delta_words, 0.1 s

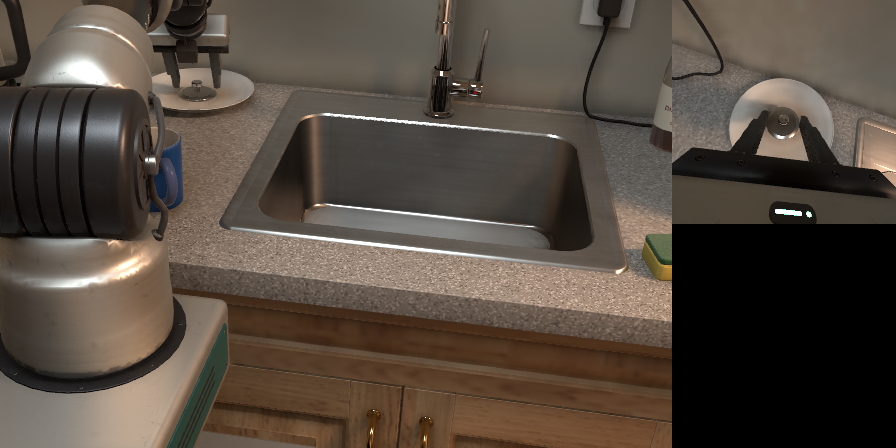R -227 557 1441, -3 79 62, 100 0 4, 59. Camera 766, 2 50 86, 100 -3 0

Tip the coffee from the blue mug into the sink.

R right 1 up 16 near 14 tipaway 0 open 40
